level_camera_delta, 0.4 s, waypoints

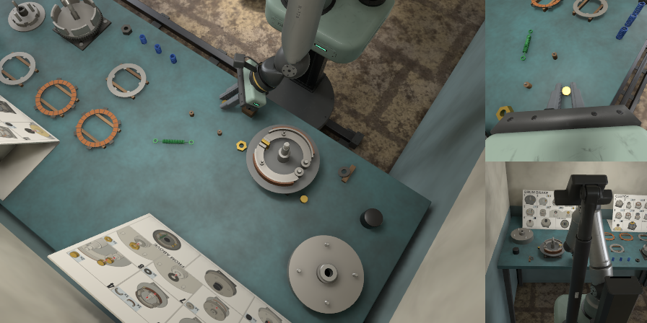R -46 842 465, -69 72 -5, -7 0 100, 16. Camera 863, 0 94 33, 100 0 0

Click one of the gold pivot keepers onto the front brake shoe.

R500492500500500500484
